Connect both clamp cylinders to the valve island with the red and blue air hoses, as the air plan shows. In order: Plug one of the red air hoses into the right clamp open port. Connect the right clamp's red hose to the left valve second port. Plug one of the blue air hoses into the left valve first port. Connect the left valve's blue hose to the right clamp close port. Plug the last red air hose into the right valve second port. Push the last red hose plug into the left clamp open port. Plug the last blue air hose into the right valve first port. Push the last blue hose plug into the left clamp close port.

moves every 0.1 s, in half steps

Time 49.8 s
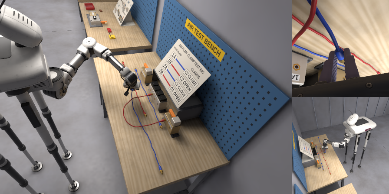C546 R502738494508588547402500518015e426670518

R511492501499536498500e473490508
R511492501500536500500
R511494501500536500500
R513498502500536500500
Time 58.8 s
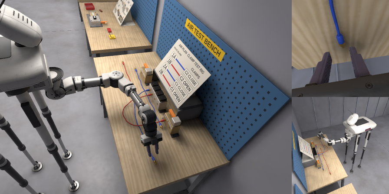C546 R538744368521586453592500540036e475697470

hold
hold
R506522498500496500500e502504496
R509542492500494500500e505508488
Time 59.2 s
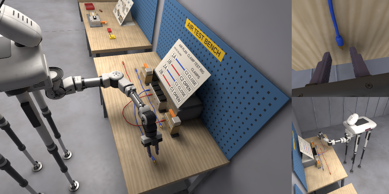C546 R539747368522586453591500542036e475697469

R508550491
R506544492500498500500
R503532495
R502520496
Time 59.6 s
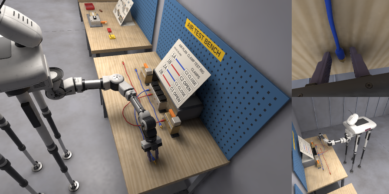C546 R540755366522586453590500543036e475701467

hold
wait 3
R500502500500500500465
R500500500
hold
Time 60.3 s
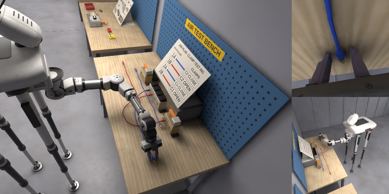C546 R540755366522586453590500543027e475701467

hold
R500500500
hold
hold
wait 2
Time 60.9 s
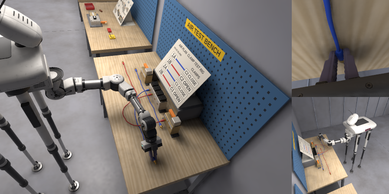C546 R540755366522586453590500543013e475701467

R495482504
R489464509500498500500
R489452518500486500500
R490452525500474500500e491456524
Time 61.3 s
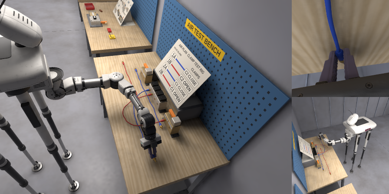C546 R539749368524586454588500547013e475698470

R491458532501468502500e487450528
R494464535501466502500e486454526
R496472535500464500500
R499476535500462500500
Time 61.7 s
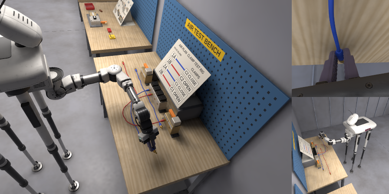C546 R537741375535586462573500568013e472688476

R500482537500462500500
R500486537500464500500
R502490538501464502500e491472508
R505492539501462502500e493472504
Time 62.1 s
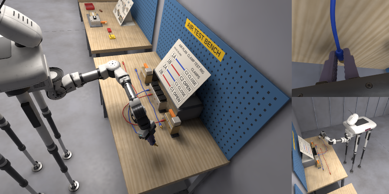C546 R538737384544586473551500586013e469682479

R505494539500462500500e494478502
R505498539500464500500e494482502
R507498539500464500500
R507500539500464500500
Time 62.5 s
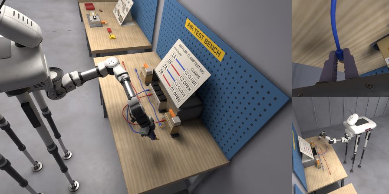C546 R539737392550586486526500597013e468678479

R507502539501462502500
R509506540503462500500
R512508540502464499500e500490494
R514510541500464500500e502492493
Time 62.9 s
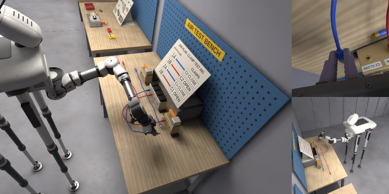C546 R541738401551586501498500600013e468677479

R519512539500462500500e505500490
R520516538500464500500e506506489
R523518536500472500500e506506489
R526518533500478500500e506510492
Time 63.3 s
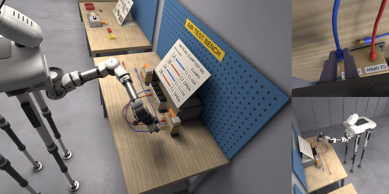C546 R546741409549586514472500596013e469677476

R527518524500488500500
R523516514
R514508507
R504502502
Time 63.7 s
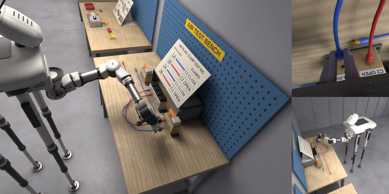C546 R550744413548586517467500594013e470680476

hold
hold
R513502499500498500500
R523502499500496500500
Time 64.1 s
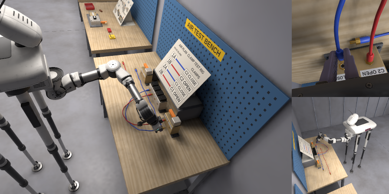C546 R552744413548586517466500594013e471681475

R526502499
R524502503
R521500506
R515498505
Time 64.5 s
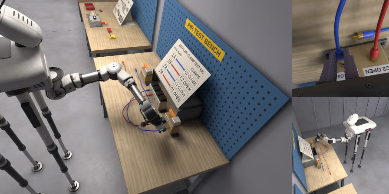C546 R557745414548586518466500594013e472682472

R512498505
R512500505
hold
hold
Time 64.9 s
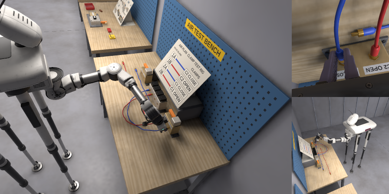C546 R559745414548586517466500594013e472683472

hold
R511500506e500496497
R521500508500500497500e503496492
R525500510502500496500
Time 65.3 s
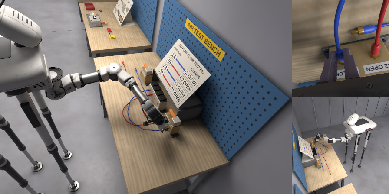C546 R560745414548586517466500594013e473683471

R524500509
R522500510
hold
hold
R505500503
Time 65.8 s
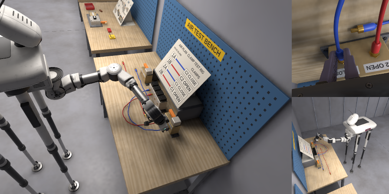C546 R561745415548586518466500594013e473683470

R497500500500498497500
R497500500500498500500
hold
R497500500
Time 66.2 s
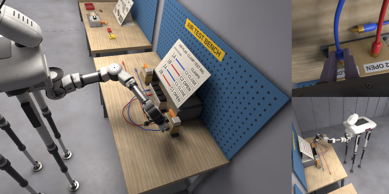C546 R561745415548586518466500594013e473683471

R497500500500500500500
hold
R497500500500500500523
hold
hold
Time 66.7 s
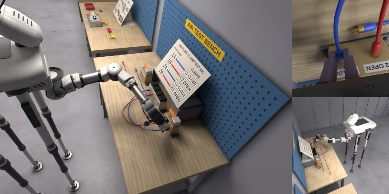C546 R561745415549585517466500594013e473683471

hold
hold
hold
hold
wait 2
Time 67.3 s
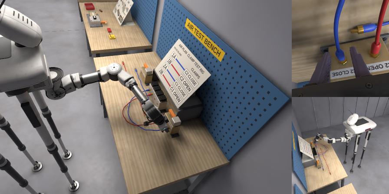C546 R561745415549586518466500594036e473683471

R490478498
R477456499500502500500
R466442503500514500500e478462533
R461442510500528503500e467462550
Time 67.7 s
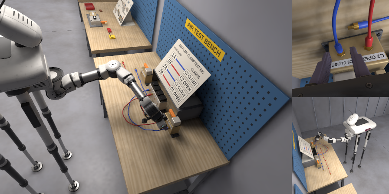C546 R556737415549586515470500595036e470678475

R462452517500536503500e462472560
R463466522498538501500e460484564
R466478525500538500500
R470486529500538500500
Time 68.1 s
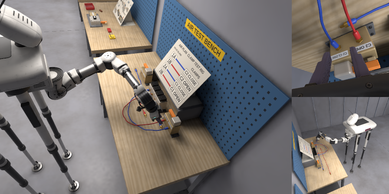C546 R548728419551586502497500600036e462674488

R471492531500538503500
R472494532500538503500
R472498532500538500500e460516551
R474504534500538500500e459520550
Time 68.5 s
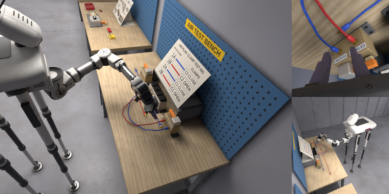C546 R542727426549586487526500597036e453677501

R474506534498538501500e462524544
R474508534500538503500
R475512535501538502500
R476514537500538500500
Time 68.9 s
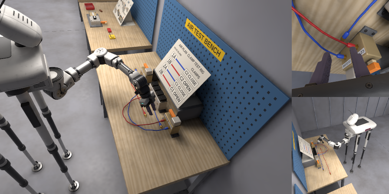C546 R537729434543587474552500585036e445683510

R476516537500538500500
R476518537500538500500
R476520537501538502500e477534520
R476522537501538502500e478530517
